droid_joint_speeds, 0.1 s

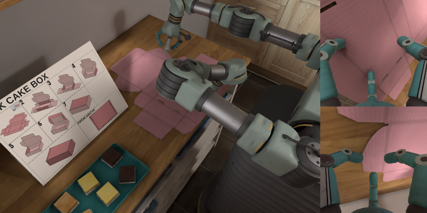R joints 88 7 -80 16 -118 98 99, 719 -170 896, 12 21 -97, 50 83 24, 44, tips 0 -30 133, 26 15 132, -26 15 132. L joints 101 5 -112 122 -159 103 90, 475 -22 902, 62 0 -79, 79 -1 62, 108, tips 0 58 147, 51 -40 146, -51 -37 146. Torso joints 319. Base. Camera 155 632 1686, 37 -50 -78, -80 -60 1

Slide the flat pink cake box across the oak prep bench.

[-0.03, 0.15, -0.01, 0.38, -0.03, -0.02, 0.22, 0.69, 0.000, 0.000, 0.000, 0.000, 0.000, 0.000, 0.000, 0.000, 0.000, 0.05, -0.02, -0.05, -0.03, 0.07, -0.10, 0.06, 0.28, 0.000, 0.000, 0.000, 0.006, 0.035, 0.000, -0.009, 0.019, 0.000, 0.002, 0.000, 0.000, 0.00]
